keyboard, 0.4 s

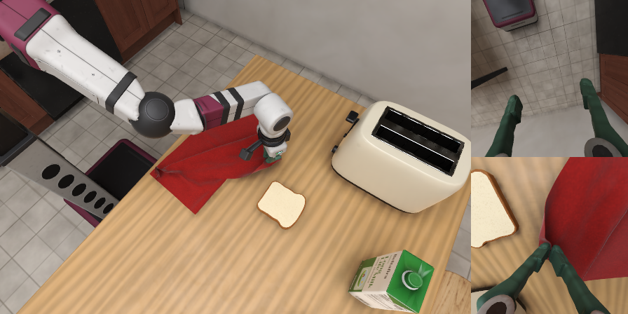R 91 688 348, 6 100 2, -36 0 93, 1. L -439 544 1057, 0 100 0, -82 0 58, 100. Camera 730, -1 89 45, 100 1 0

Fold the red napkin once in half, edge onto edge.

R> d1 r37 x1
